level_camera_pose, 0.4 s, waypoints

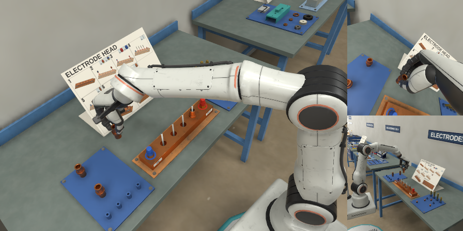R -250 664 572, -1 100 0, -73 -1 69, 15, tips 22 49 177, 34 86 178, 9 84 177, -14 58 82, -31 58 74. Base. Camera 826, -5 73 68, 100 7 0
R437666393499600500427499569015t500500500i500500500m500500500r500500500l500500500 B500500500

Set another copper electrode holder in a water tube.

R459659403499600500426499568000t502515496i498491497m499493497r499502497l500501499
